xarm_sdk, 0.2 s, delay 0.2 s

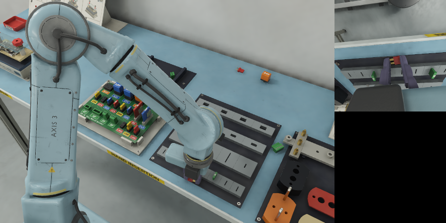R 363 -154 13, -6 -1 -100, -12 99 0, 20. Camera 12 -327 703, 55 39 -74, 53 -84 -5
arm.set_servo_cartesian([363.4, -153.8, 12.9, -180.0, -3.5, -173.2])
arm.set_gripper_position(231)

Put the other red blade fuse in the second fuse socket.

arm.set_servo_cartesian([370.9, -145.3, 44.5, -180.0, -3.5, -169.9])
arm.set_gripper_position(0)
